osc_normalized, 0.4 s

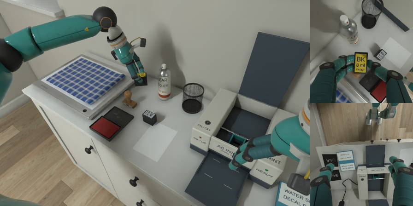R 417 -265 1074, 0 0 -100, 0 100 0, 126, tips 0 -75 146, 12 74 147, -12 74 147. L 636 227 959, 22 -27 -94, -77 -64 0, 24, tips 0 19 145, 12 -22 146, -12 -22 146. Camera 179 -197 1422, 56 44 -70, 58 -81 -5

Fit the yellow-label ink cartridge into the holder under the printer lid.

[-0.055, -0.147, -0.001, 0.000, 0.000, 0.000, -1.00, 0.000, 0.000, 0.000, 0.000, 0.000, 0.000, 0.000, 0.000, 0.000, -0.099, -0.320, 0.106, 0.004, 0.001, 0.282, 0.85, 0.000, 0.000, 0.000, 0.000, 0.000, 0.000, 0.000, 0.000, 0.000]
